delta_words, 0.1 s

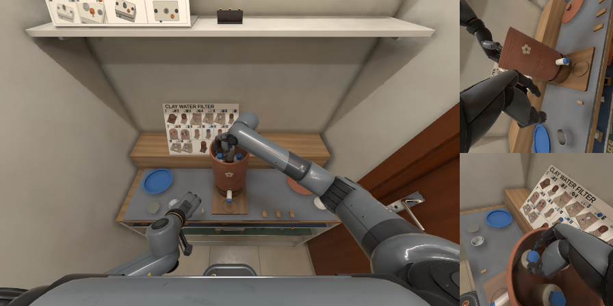R -41 541 446, -15 95 -29, -55 16 82, 13, tips 17 26 124, 25 67 124, 6 44 75, -13 40 66. L -165 622 238, -30 89 34, -58 12 -81, 20, tips 17 -21 124, 26 -72 125, 6 -44 74, -13 -40 66. Base. Head 0 50. Camera 875, 0 77 64, 100 0 0

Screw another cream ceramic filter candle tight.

R right 0 open 1t500499500i500496500m500500500r500500500 L right 0 open 1t500501500i500499500m500500500r500499499 B500500500 E501500
